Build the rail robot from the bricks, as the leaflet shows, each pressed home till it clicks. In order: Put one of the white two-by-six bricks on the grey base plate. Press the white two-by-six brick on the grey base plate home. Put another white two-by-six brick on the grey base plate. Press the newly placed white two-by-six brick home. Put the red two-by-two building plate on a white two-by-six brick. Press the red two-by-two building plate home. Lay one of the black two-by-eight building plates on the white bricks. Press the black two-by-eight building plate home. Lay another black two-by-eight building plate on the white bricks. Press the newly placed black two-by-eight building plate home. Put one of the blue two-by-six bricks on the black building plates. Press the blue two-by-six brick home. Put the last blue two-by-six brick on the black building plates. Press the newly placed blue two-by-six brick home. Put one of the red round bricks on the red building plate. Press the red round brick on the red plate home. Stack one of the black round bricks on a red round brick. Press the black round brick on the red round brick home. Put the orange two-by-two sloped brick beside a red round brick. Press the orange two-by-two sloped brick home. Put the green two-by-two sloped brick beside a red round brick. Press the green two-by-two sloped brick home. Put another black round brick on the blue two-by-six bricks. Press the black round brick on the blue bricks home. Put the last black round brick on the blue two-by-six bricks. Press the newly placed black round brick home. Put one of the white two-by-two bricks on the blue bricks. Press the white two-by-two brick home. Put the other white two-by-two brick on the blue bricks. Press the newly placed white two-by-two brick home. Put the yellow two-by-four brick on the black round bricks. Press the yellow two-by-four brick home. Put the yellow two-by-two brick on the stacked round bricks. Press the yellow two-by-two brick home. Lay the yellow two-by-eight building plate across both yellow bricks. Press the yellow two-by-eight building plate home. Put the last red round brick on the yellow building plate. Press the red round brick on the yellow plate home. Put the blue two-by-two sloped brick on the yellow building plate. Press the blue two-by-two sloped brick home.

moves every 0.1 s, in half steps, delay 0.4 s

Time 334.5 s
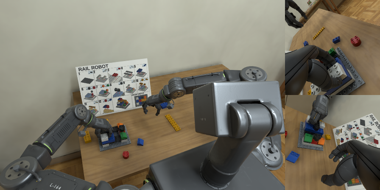C540 R518656406500600500405500531041t513513605i520566605m505567605r492534555l482533550e614597396 L461677384501600500405500468026t512482604i520443605m506443605r492464547l482465543e423626308

L502500499500502500500t501493499i500503499m499503499
Lt500501500i500499500m500499500e501492506
Lt500501500i500499500
Lt500501500i500498500m501498500
L501498497t500502500i500498500m500498500
L501486497t500504499i500494500m500494500r500500501l500500501
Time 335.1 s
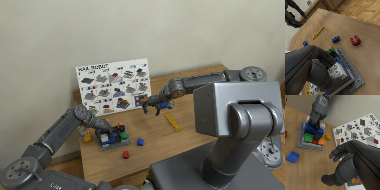C540 R518656406500600500405500531041t513513605i520566605m505567605r492534555l482533550e614597396 L461678384501600499405500469028t513483605i520443605m506443605r492464547l482465543e423626308

L501472497t500505499i500493500m499492500r500502503
L502462499t500503500r500501505l500502504
L504462500t500500501r500501503l501503504
L522474504501500502500r500500502l501501504
L541488511t500499500r500500502l501500503
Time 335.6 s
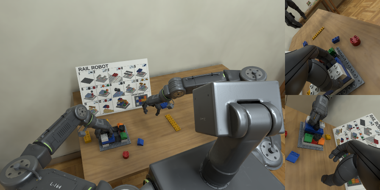C540 R518656406500600500405500531041t513513605i520566605m505567605r492534555l482533550e614597396 L461676384501600500405500469038t512488604i520437605m506437605r492465548l481465543e423625308

L541496511
L529502508r500500502
L511506504r500500502l500500501
L503510501
L502514499
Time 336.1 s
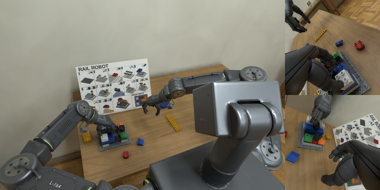C540 R518656406500600500405500531041t513513605i520566605m505567605r492534555l482533550e614597396 L466672386500600500405500469042t512488604i520434605m505433605r492466553l482467549e424623310

L502520499r500500501
L502522499
L501522497
L501520497
hold
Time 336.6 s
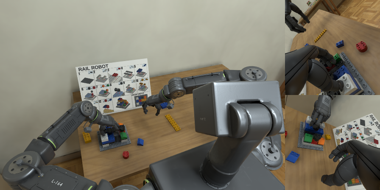C540 R518656406500600500405500531041t513513605i520566605m505567605r492534555l482533550e614597396 L467674387500600500405500469042t512488604i520434605m505433605r492466555l482467550e424624311

L499510498t501499501
L499498498501500497500t501498501
L496482496
L489468492
L469462482
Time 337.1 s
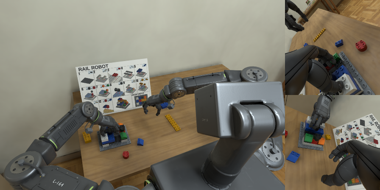C540 R518656406500600500405500531041t513513605i520566605m505567605r492534555l482533550e614597396 L468675387498600500405498469043t512489604i520434605m505433605r492466555l482467550e424625312

L448466477e488480472
L438478475
L443486480
L463494485
hold
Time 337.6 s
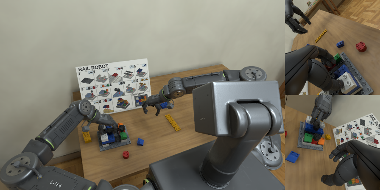C540 R518656406500600500405500531041t513513605i520566605m505567605r492534555l482533550e614597396 L463670385500600501405500469041t513487605i520434605m505433605r492466555l482467550e423623308

hold
hold
hold
L471500505500496500500t500502500i500498500m500499500
L438506515500492500500t500503500i500497500m500498500
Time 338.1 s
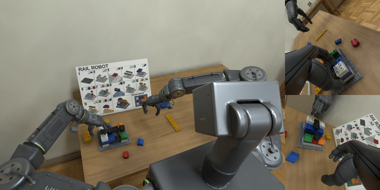C540 R518656406500600500405500531041t513513605i520566605m505567605r492534555l482533550e614597396 L455668382500600501405500469041t513487605i520434605m505433605r492466555l482467550e422621304

L410524534500484500500t500503500m500498500
L400546550500480500500
L417556557500480500500m500499500
L443556551501484502500t500501500
L472538534
L490520516
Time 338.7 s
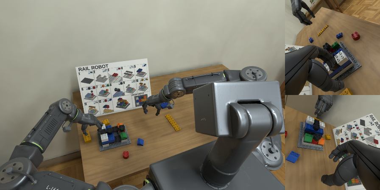C540 R518656406500600500405500531041t513513605i520566605m505567605r492534555l482533550e614597396 L443672387501600500407501462046t513490605i520431605m505431605r492466555l482467550e422623307

hold
hold
hold
hold
L502512499
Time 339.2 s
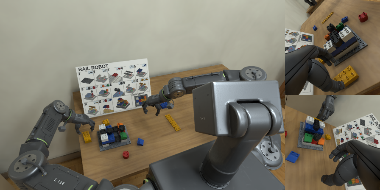C540 R518656406500600500405500531041t513513605i520566605m505567605r492534555l482533550e614597396 L436679394500600500410500456047t513491605i520431605m505431605r492466555l482467550e425627314

L503526501
L503540501
L500546500e508514516
L500544500
L500536500t500497500i500503500m500503500
L501524497t500495500i500505500m500505500
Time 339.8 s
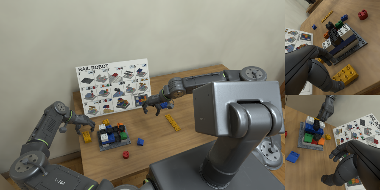C540 R518656406500600500405500531041t513513605i520566605m505567605r492534555l482533550e614597396 L435683394500600500410500456047t513491605i520431605m505431605r492466555l482467550e426628314

L499512498i500505500m500505500
Lt500495500i500505500m500505500
L502500499t500496500i500504500m500505500
Lt500496500i500504500m500505500
L502496499t500495500i500504500m500505500
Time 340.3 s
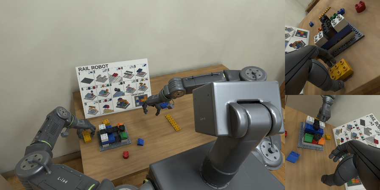C540 R518656406500600500405500531041t513513605i520566605m505567605r492534555l482533550e614597396 L435690394500600500410500456039t513487605i520435605m505435605r492466555l482467550e427631315

L500486500t500495499i500504500m500505500
L499474498t499500500i500504501m499500500
L501456497t500493499i499502500m500503499
L503446496t501482496i499506498m500507497r500500498l500500498
L503446496t503473491i498510496m500512495
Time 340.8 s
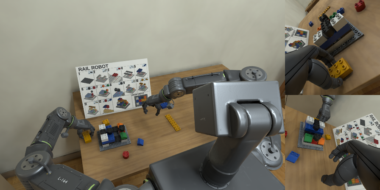C540 R518656406500600500405500531041t513513605i520566605m505567605r492534555l482533550e614597396 L435690394500600500410500456029t513482605i520441605m505441606r492466555l482467550e427631316

L502456499t503473490i499512496m499513495r500500497
L502472499t503473491i499513497m499514495l501500498
Lt502474491i499514496r500500498
Lr500500498l501500498
Lr500500498l500500498
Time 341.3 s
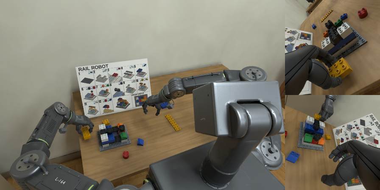C540 R518656406500600500405500531041t513513605i520566605m505567605r492534555l482533550e614597396 L435681394500600501410500456026t513480604i520441605m505441605r492466553l482467548e426627314

hold
Lr500500498l500500498
L502494499500492500500
L504484496500480500500
L508470494500464500500r500499498l500499499
L514458488500448500500
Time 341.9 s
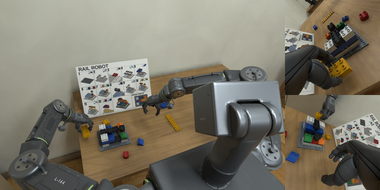C540 R518656406500600500405500531041t513513605i520566605m505567605r492534555l482533550e614597396 L435679394500600500410500456026t513480604i520442605m505442605r492466550l482467545e426626314

L518452487498436501500e477466442
L522452487500430500500e480462447
L529456490500428500500r499499499l500499500
L536462491499428498500
L545470495501426497500
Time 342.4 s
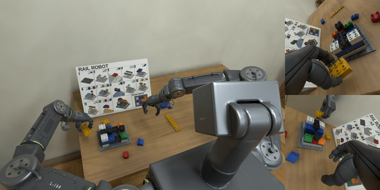C540 R518656406500600500405500531041t513513605i520566605m505567605r492534555l482533550e614597396 L436673393499600500425499433026t513480604i520442605m505442605r492465548l482466543e422623306

L555478499501426497500
L565486501502426499500
L572494502502428499500
L576500504502428499500
L575500507504430498500
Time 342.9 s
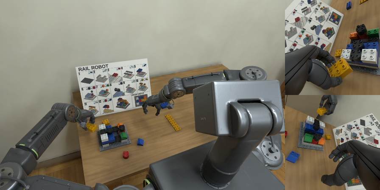C540 R518656406500600500405500531041t513513605i520566605m505567605r492534555l482533550e614597396 L444666392499600499469499405026t513480604i520442605m505442605r491464547l482465543e420617298

L566506507504440498500
L549518504504456498500e518508554
L530526501502472499500
L513524498
L505516497
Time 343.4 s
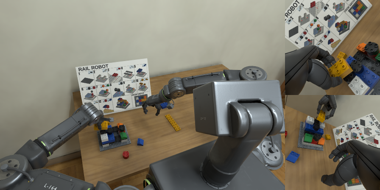C540 R518656406500600500405500531041t513513605i520566605m505567605r492534555l482533550e614597396 L459666393500600500519500402026t513480604i520442605m505442605r491464547l482465543e422616306

hold
hold
hold
hold
L498502496
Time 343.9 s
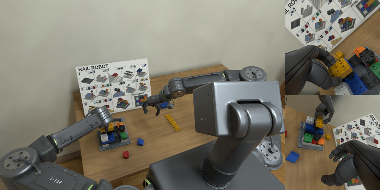C540 R518656406500600500405500531041t513513605i520566605m505567605r492534555l482533550e614597396 L462670393501600501531500405026t513480604i520442605m505442605r491464547l482465543e423618310

L496506496
L497508495
hold
L499502498
hold
L497500499
hold
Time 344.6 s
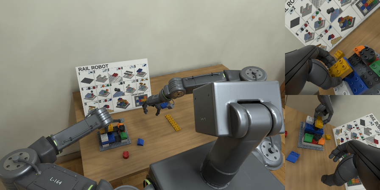C540 R518656406500600500405500531041t513513605i520566605m505567605r492534555l482533550e614597396 L462672393501600501531500405026t513480604i520442605m505442605r491464547l482465543e423619310

L498500496
L500500496
L503500496
L504500498
L504500500
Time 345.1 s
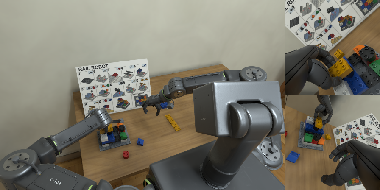C540 R518656406500600500405500531041t513513605i520566605m505567605r492534555l482533550e614597396 L461672393501600501531500405026t513480604i520442605m505442605r491464547l482465543e423619309

L504500500
L504502500
hold
L502504499
L501506497
L501510497
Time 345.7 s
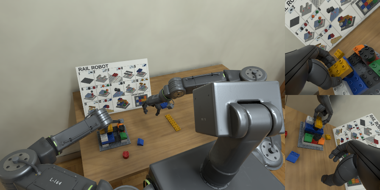C540 R518656406500600500405500531041t513513605i520566605m505567605r492534555l482533550e614597396 L462672393501600501531500405026t513480604i520442605m505442605r491464547l482465543e423619309

L501514497
L501514497498500501500
hold
hold
hold
L501504497t501486497i499507499m500507498
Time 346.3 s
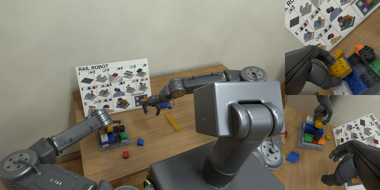C540 R518656406500600500405500531041t513513605i520566605m505567605r492534555l482533550e614597396 L462672393501600501531501405026t513480604i520442605m505442605r491464547l482465543e423619310

L501498497t500499500i500500501m500500501
Lt500501500i500499500m500499500
Lt500501500i500499500m500499500
Lt500501499i500498499m500498499
L501496497t500502500i500497500m500497500
L499476498t500507500i500493500m500493500r500500502l500500501
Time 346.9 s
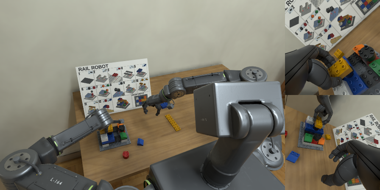C540 R518656406500600500405500531041t513513605i520566605m505567605r492534555l482533550e614597396 L462672393500600500531500405028t513482605i520441606m505441605r491464547l482465543e423619310

L497458504t500506500m500495500r500501503l500502505
L493460526t500503500i500497500r500501506l500501503
L489476546r500501505e513486534
L492492542r500500503l501501502
L495502525r500500502l501501503
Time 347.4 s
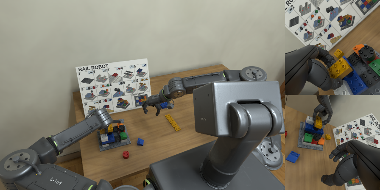C540 R518656406500600500405500531041t513513605i520566605m505567605r492534555l482533550e614597396 L461671393500600500531500405038t513486605i520435605m505435605r491465548l482465544e423618309

L499506507501500502500r500500502
L502510499
L503516496l500500501
L501520497
L501524497
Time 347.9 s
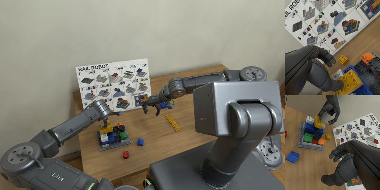C540 R518656406500600500405500531041t513513605i520566605m505567605r492534555l482533550e614597396 L460667399500600500531500405042t512488604i520434605m505434605r491466554l482467549e425616314

L499530498
L498532501
L497530504t501498500
L499526498
L500524491t502498501
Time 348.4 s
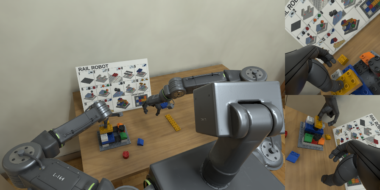C540 R518656406500600500405500531041t513513605i520566605m505567605r492534555l482533550e614597396 L460669399500600500531500405043t512489604i520434605m505434605r491466555l482467550e425618314

L501512493
L499498498t503498502
L499480498t503499502
L504464489
L512458465t502499500
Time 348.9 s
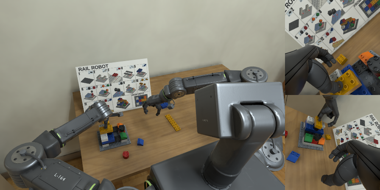C540 R518656406500600500405500531041t513513605i520566605m505567605r492534555l482533550e614597396 L460670399500600499531499405041t511488603i520434605m505434605r491466555l482467550e425618315

L520464443t500501499e485484470
L523478435t499501499e486488464
L521488440e489492470
L516494461t499501500e492496479
Le496498493
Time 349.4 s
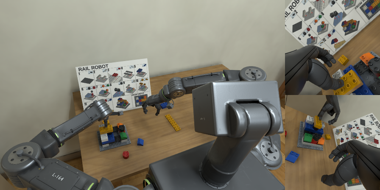C540 R518656406500600500405500531041t513513605i520566605m505567605r492534555l482533550e614597396 L461665397500600500531500405040t514486605i520434605m505434605r491466555l482467550e424616311

L504498491
hold
L501500497
hold
L498498505500508500500
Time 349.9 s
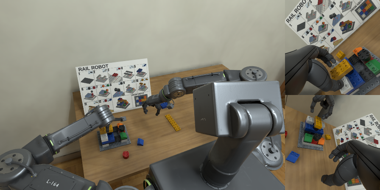C540 R518656406500600500405500531041t513513605i520566605m505567605r492534555l482533550e614597396 L464663388500600500531501405041t513488604i520434605m505434605r491466555l482467550e422615307

L495496516500520500500
L491494531500538500500t500501500i500499500m500499500
L487490545500556500500
L484486557500570500500t500502500i500498500m500498500
L482486563502576499500
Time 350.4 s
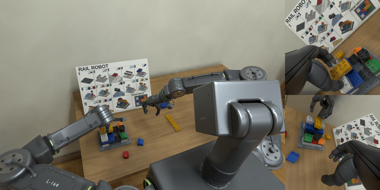C540 R518656406500600500405500531041t513513605i520566605m505567605r492534555l482533550e614597396 L464663388500600500527500404041t513488604i520434605m505434605r491466555l482467550e422615307

L484492566502578499500t500502500i500498500m500498500
L485502568504578498500
L487520567504578498500
L486538565504578498500
L488556560503578501500
